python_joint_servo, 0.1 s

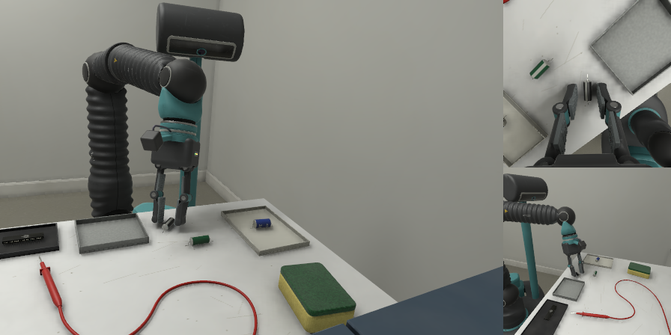R joints -56 -13 104 -13 74 54, 319 299 20, 32 10 -94, 9 -99 -7, 28. Torso joints 116. Camera 839 570 309, -92 -24 -31, -28 95 11
arm.servo_j([-0.981, -0.222, 1.820, -0.221, 1.284, 0.934])
arm.gripper.move(0.028)
torso.move(0.116)

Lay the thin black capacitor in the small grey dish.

arm.gripper.move(0.000)
